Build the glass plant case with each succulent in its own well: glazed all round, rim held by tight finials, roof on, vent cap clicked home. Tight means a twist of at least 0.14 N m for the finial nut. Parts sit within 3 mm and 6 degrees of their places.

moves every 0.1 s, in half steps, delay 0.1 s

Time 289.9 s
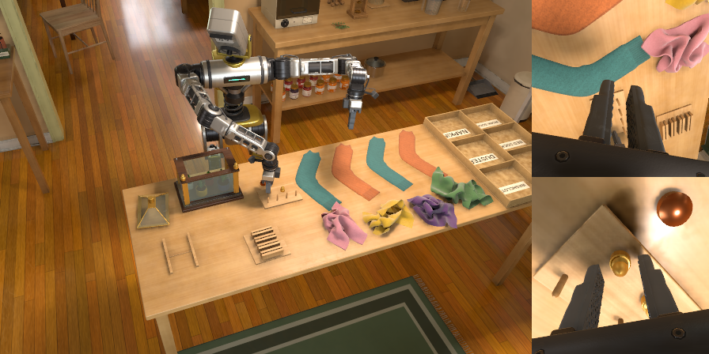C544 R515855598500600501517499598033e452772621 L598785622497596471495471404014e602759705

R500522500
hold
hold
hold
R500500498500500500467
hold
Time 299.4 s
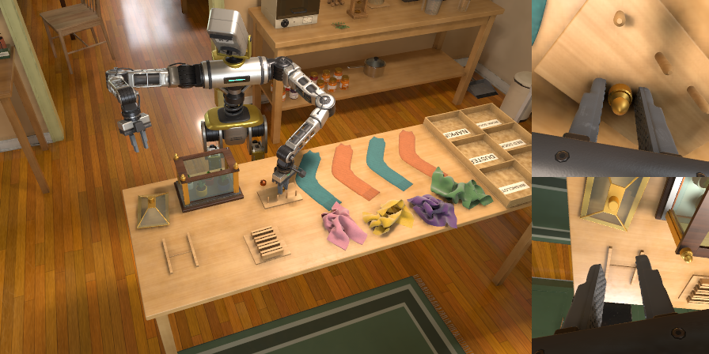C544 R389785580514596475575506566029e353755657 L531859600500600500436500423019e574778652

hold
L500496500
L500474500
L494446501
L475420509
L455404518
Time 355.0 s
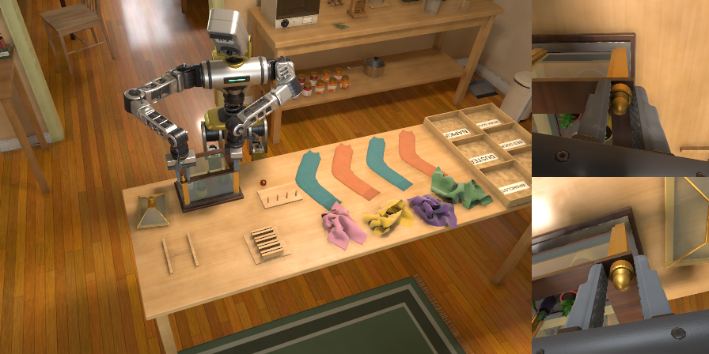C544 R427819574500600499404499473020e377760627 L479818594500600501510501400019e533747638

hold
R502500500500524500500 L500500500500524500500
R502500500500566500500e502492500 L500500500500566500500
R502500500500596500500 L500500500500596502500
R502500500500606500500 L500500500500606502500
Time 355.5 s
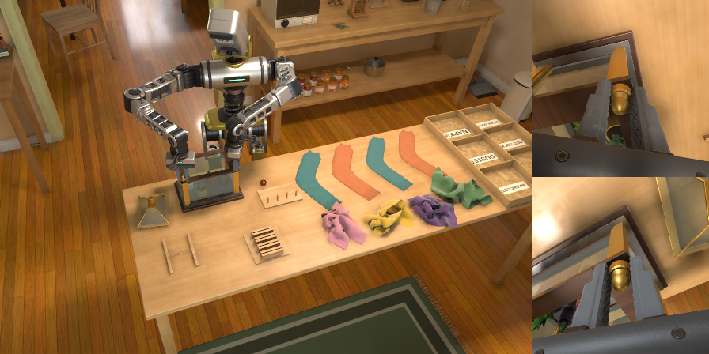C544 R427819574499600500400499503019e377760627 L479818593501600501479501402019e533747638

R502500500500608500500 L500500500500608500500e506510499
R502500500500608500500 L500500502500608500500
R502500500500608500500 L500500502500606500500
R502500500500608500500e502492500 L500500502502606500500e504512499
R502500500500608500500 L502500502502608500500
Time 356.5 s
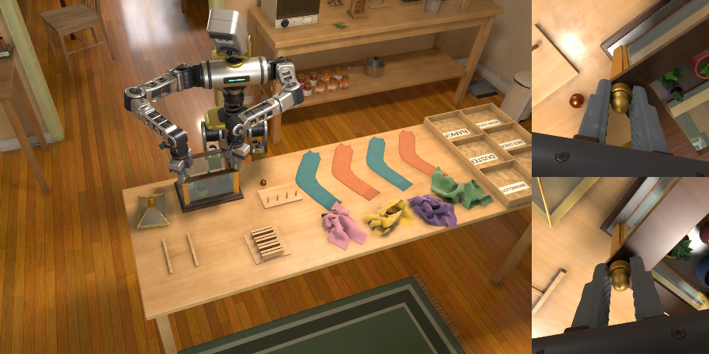C544 R426819575500600501541499591019e378758627 L479818593500600499418500557019e536754637

R504500499498610500500 L504500501502606500500
R504500499500608498500 L504500501500606498500
R504500499500608498500 L504500499500608498500e502506500
R504500497498608500500 L504500499500608500500
R502500498500608500500 L504500499500606500500
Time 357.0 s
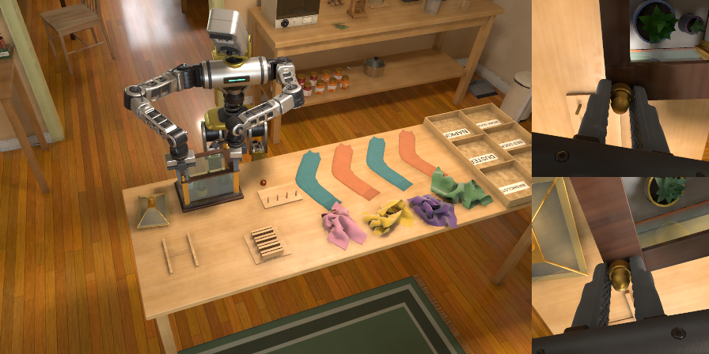C544 R426819575500600501596499526019e378757627 L479818593500600499493501600019e537757637

R502500498500608500500e500490502 L504500499500606498500e502506500
R502500498500608500500 L504500499500608498500
R502500498498608500500 L504500499500608500500
R502500498498608500500 L504500499500608500500e502504500
R502500498500608500500 L504500499500608498500
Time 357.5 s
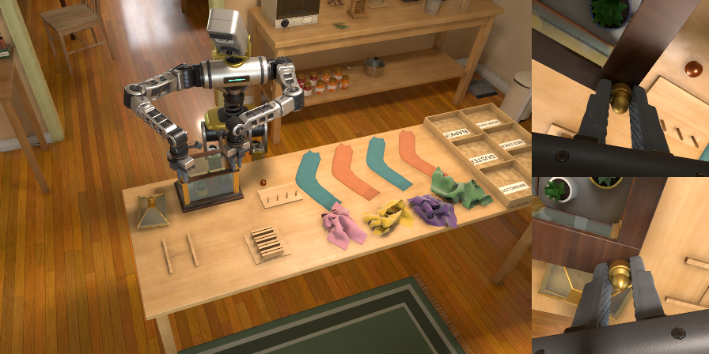C544 R427819575500600500569500427019e378755627 L479819594499600500585501553019e538759636

R502500498500608500500 L502500500500606500500
R502500498500608500500e502490502 L502500498500606500500e500504500
R502500498500608500500 L502500498500608500500
R502500500500608500500 L502500498500608500500
R502500500500584500500 L502500498500584500500
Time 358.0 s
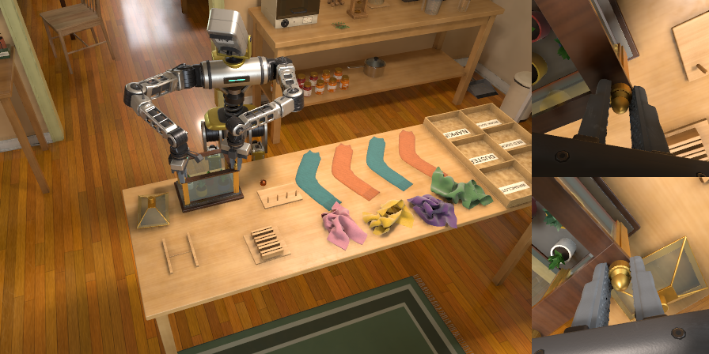C544 R427819575500600500477500403019e378754627 L479819594500600501591501459019e537761636

R502500500500542500500 L502500500500542500500
hold
hold
R502500500500500500515 L502500498500500500515
R502500500500500500509 L502500498500500500509
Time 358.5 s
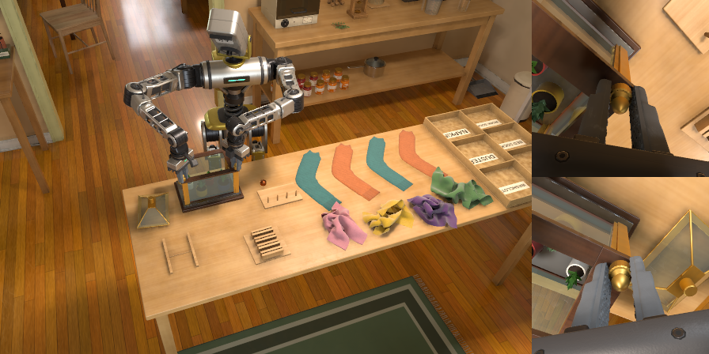C544 R427819575500600500450500413019e378753627 L479819594500600501576501435019e538762636

R500500500
hold
R498500500500492500500 L498500502500492500500
R500500500500456500500 L498500502500456500500e502492502
R500500500500416500500 L500500500500418500500
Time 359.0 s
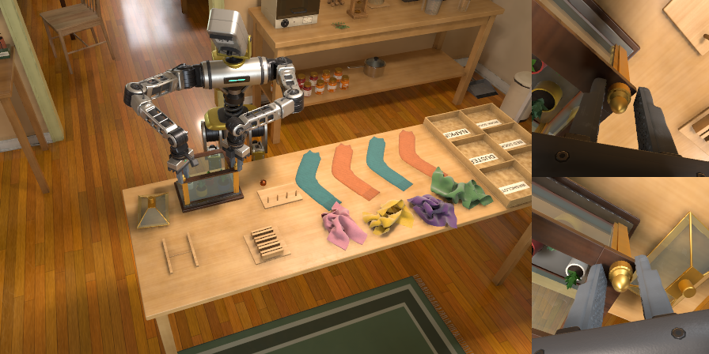C544 R427819574500600500452500412028e379753627 L479819593500600501577500437028e538762636

R500500500500396500500 L500500500500398500500
R500500500500394500500 L500502500500392500500e500490502
R500500500500394500500e498500502 L500500500500392500500
R500500500500392500500 L500498500500394500500
R500498500498392500500 L500498500500394500500
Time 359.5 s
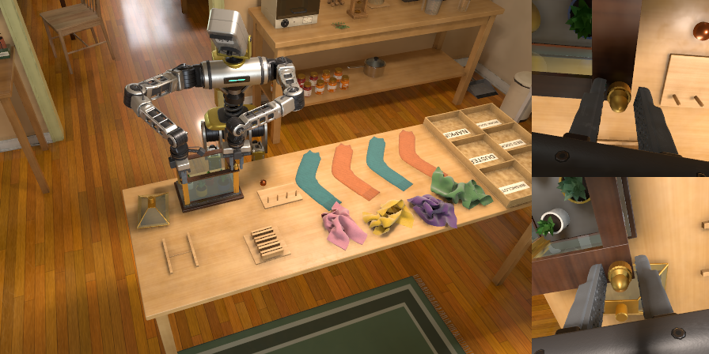C544 R427819575500600500545500411028e378754627 L479819593499600500596501528028e538759636

R500502500500392500500 L500500500500392500500
R500500500500392500500 L500502500500392500500e498492500
R500500500500394500500 L500502500500392500500
R500500500500394500500 L500500500500392500500
R500500500500392500500 L500498500500394500500e496488501
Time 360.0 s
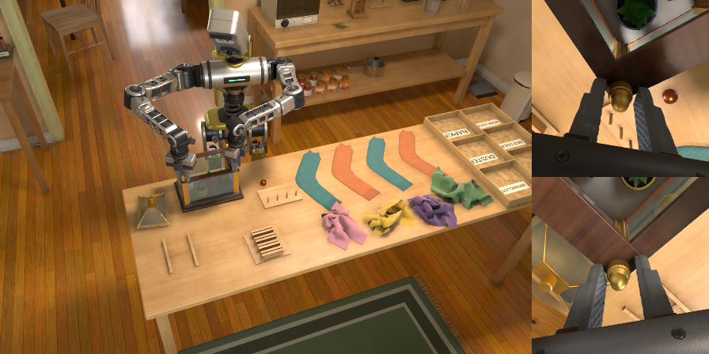C544 R427819575500600500599500488028e378756627 L479819593500600499530501596028e538758636

R500500500500392500500 L500500500500394500500
R500500500500394500500 L500500500500392500500
R500502500500394500500e500500500 L500500500502392500500e494492501
R500500500500392500500 L500500500500394500500
R500498500500392500500 L500500500500394500500
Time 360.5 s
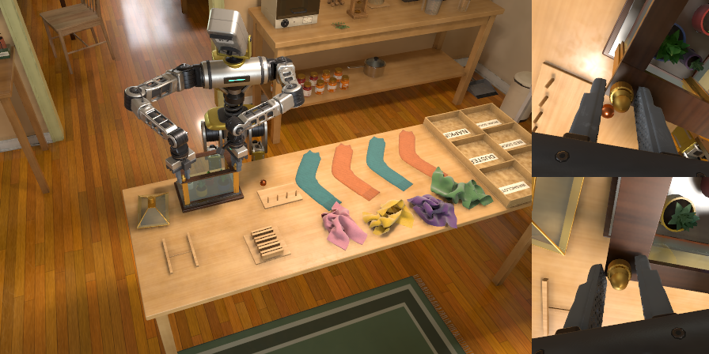C544 R427819574500600500565500576028e378757627 L480819593500600500437500578028e537756637

R500500500500394500500 L500500500500392500500e494488501
R500500500500394500500 L500500500500392500500
R498500500500392500500 L500500500500394500500
R500500500500392500500 L500500500500394500500e496488503
R500500500500392500500 L500498500500392500500
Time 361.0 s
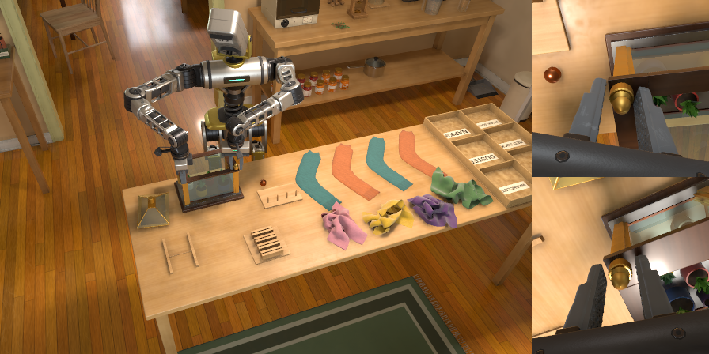C544 R427819575500600500482500598028e377759627 L479819594501600500400501501028e536753637

R500500500500394500500e500500500 L500498500500392500500
R500500500500394500500 L500500500500394500500
R500500500500392500500 L500500500500394500500e495486503
R500502500500392502500 L500500500500392500500
R500500500500394502500 L500500500500392500500e495482505
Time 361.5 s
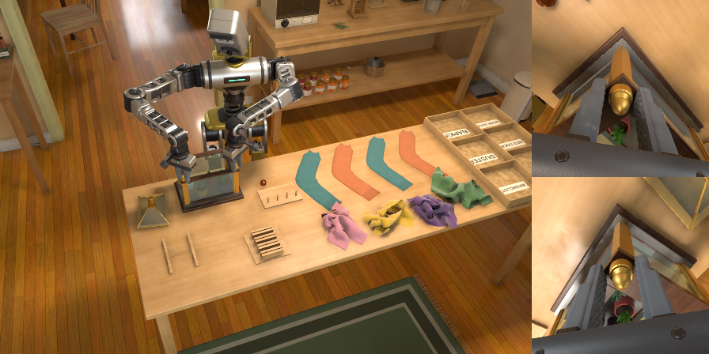C544 R427819575500600500405500530028e377760627 L480819593500600501452501412028e534750638

R500500500500400500500 L500500500500400500500
R500500500500436500500 L500500500500436500500
R500500500500476500500
L500500500
hold
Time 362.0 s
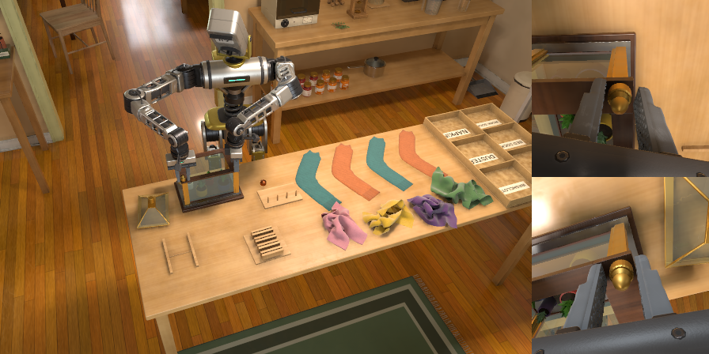C544 R427819575500600499404499473028e377760627 L479819593500600501508501400028e533747638

R500500500500500500472 L500500500500500500472
hold
R502500500
hold
R502500500500508500500 L500500500498508500500
R502500500500544500500e502492500 L500500500498544500500
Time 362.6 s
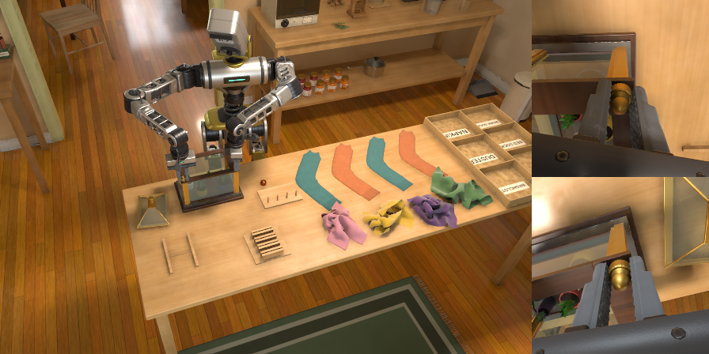C544 R427819575499600499404499473019e377760627 L479819594500600501508501400019e533747638

R502500500500584500500 L500500500500584500500
R502500500500604500500 L500500500500604500500e504512497
R502500500500608500500 L500500500500606500500
R502500500500608500500 L500500500500606500500
R502500500500608500500e502492500 L500500502500608500500e504510497
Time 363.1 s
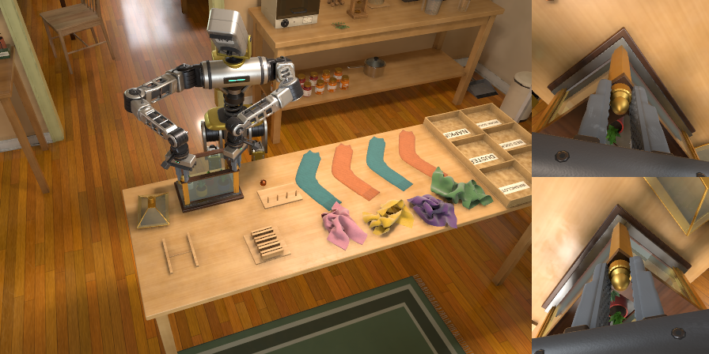C544 R426819575499600500409499541019e377760627 L479819593500600500442500419019e535750638

R502500500500608500500 L500500502500608500500
R502500500500608500500 L500500502500608500500
R502500500500608500500 L502500502500608500500e504510497
R502500500500608500500 L502500502500606500500
R502500500500608500500 L502500502500606500500
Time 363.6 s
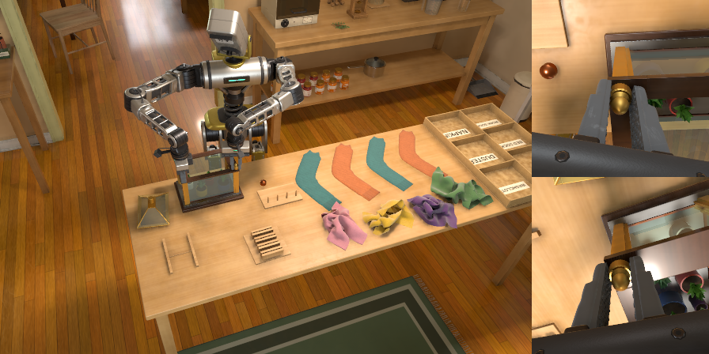C544 R426819575499600501483499599019e378758627 L479819593500600500400500503019e536753637

R502500500500608500500e500492502 L502500502500608500500e504508497
R502500500498608500500 L502500502500608500500
R502500500498608500500 L504500501500608498500
R502500500500608500500 L504500501500606498500e504508499
R502500500500606500500 L504500501500606498500
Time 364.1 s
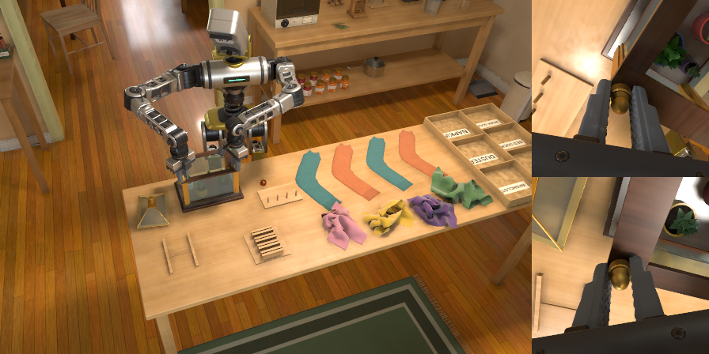C544 R427819575500600500566500575019e378757627 L479819593500600499439500579019e537756637

R502500500500606500500 L504500501500608498500e502504500
R502500500500608500500 L504500499500608498500
R502500500500608500500e500490502 L504500499500606498500
R502500500500606500500 L504500499500606500500
R502500500500606500500 L504500499500608500500e502504500
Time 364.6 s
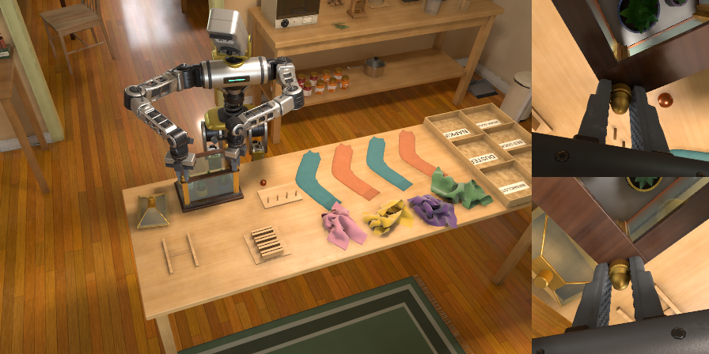C544 R427819575500600501597500477019e378756627 L479819594500600500541500591019e537758636

R502500500500608500500 L504500499500608500500
R502500500500608500500 L504500497500606500500
R502500500500608500500 L504500497500606500500e500502500
R502500500500606500500e502486502 L504500497500606500500
R502500500500606500500 L502500498500608500500
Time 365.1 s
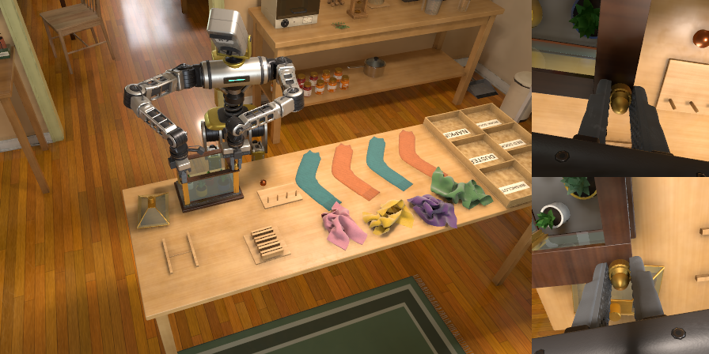C544 R426819575501600500544500410019e378755627 L479819594499600500597500526019e538760636

R502500500500608500500 L502500498500608500500
R502500500500600500500 L502500498500600500500
R502500500500564500500 L502500498500564500500
hold
hold
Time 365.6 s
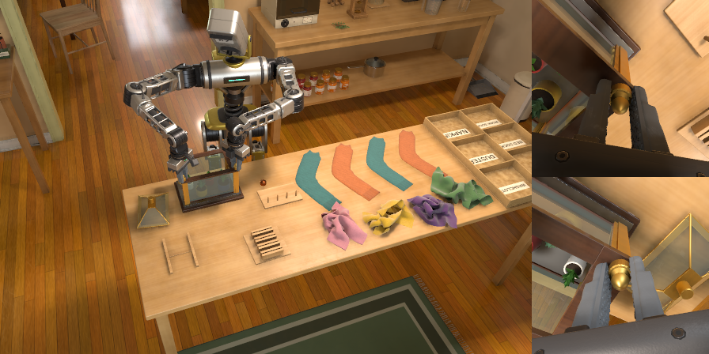C544 R426819575500600500452500412019e378753627 L479819594500600501577500436019e538762636

hold
R502500500500500500515 L500500498500500500515
R502500500500500500509 L500500498500500500509
L500500500
hold
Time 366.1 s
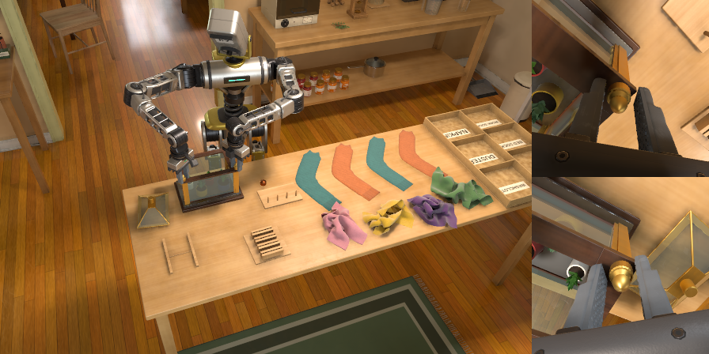C544 R427819575500600500450500413028e378753627 L480819593500600500575500434028e537762636

R500500500500476500500 L500500500500476500500e502494502
R500500500500434500500 L500500500500434500500
R500500500500404500500 L500500500500404500500e500488502
R498502500500394500500 L500500500500394500500
R500500498498392500500 L500500500500392500500
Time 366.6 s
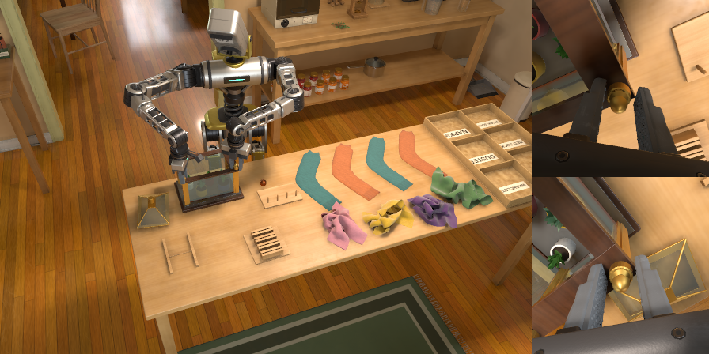C544 R427819575501600500489500401028e378754627 L480819593500600500595500470028e538761636

R500500498498392500500e500498500 L498500500500392500500
R500500500500394500500 L500500500500394500500
R500500500500394500500 L500500500500394500500e500488502
R500502500500392500500 L500500500500392500500
R500500500500392500500 L500500500500392500500
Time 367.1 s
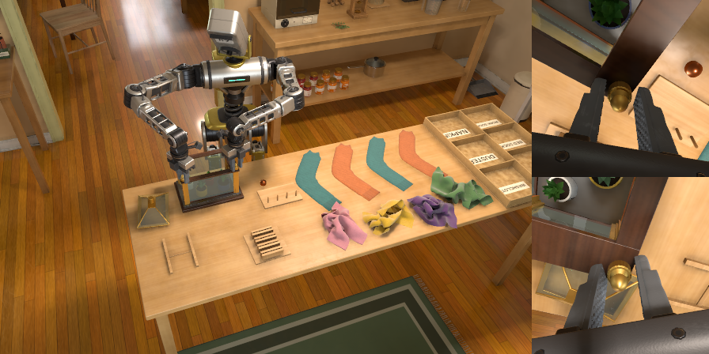C544 R427819574501600500582499443028e378755627 L480819593499600500572500570028e538759636

R500498500500394500500 L500500500500394500500
R500500500500394500500 L500500500500394500500e496488501
R500500500500392500500 L500500500500392500500
R500500500500392500500 L500500500500392500500
R500500500500394500500e500500500 L500500500500392500500
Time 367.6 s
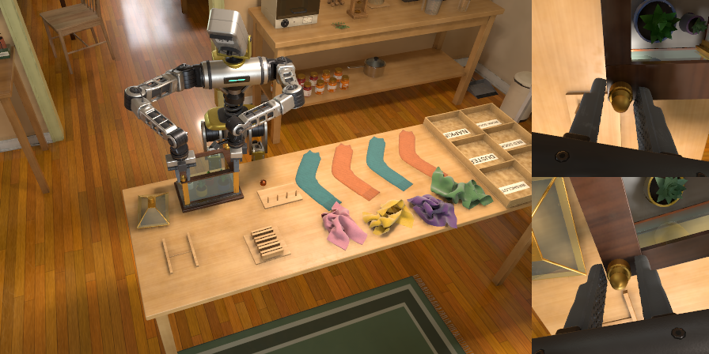C544 R427819574500600501593499537028e378757627 L479819593500600499482501598028e537757637

R500500500500394500500 L500500500500392500500
R500500500500392500500 L500500500500394500500e494486501
R500502502500392500500 L500500500502394500500
R500500500500392498500 L502498500500392500500
R500498500500394500500 L500500500500392500500e498490502
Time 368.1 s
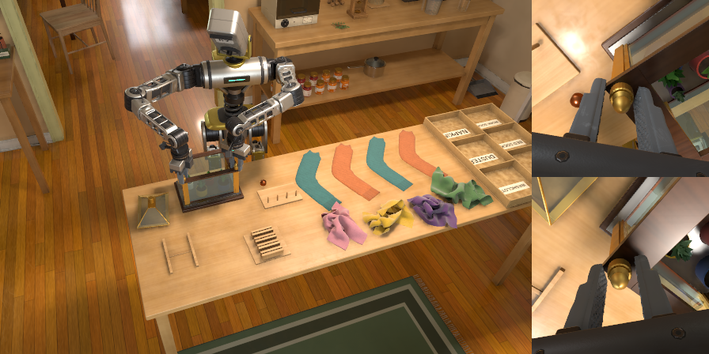C544 R427819575500600501521499598028e378758627 L479819593501600500408501540028e536754637

R500500500500394500500 L500500500500394500500
R500500500500392500500 L500500500500394500500
R498502500500392500500e500498500 L500500500500392500500e497484505
R500500500500394500500 L500500500500392500500
R500498500500394500500 L500500500500394500500
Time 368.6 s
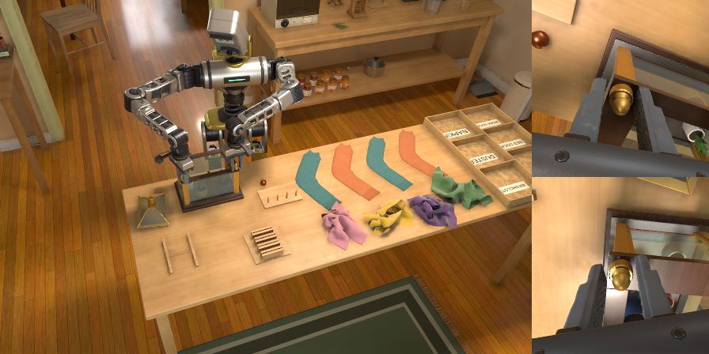C544 R427819575499600500430500572028e377759627 L480819593501600500416501445028e535752637

R500500500500392500500 L500500500500394500500e495486503
R500500500500392500500 L500500500500392500500
R500500500500392500500 L500500500500392500500
R500500500500416500500 L500500500500416500500
R500502500500458500500 L500500500500458500500
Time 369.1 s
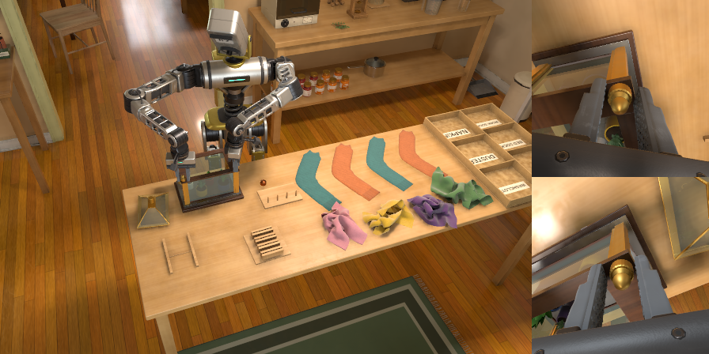C544 R427819575500600500401500483028e377760627 L479819593500600501497501400028e534749638

R500500500
hold
hold
R500500500500502500472 L500500500500500500472
hold
R500500500500500500500
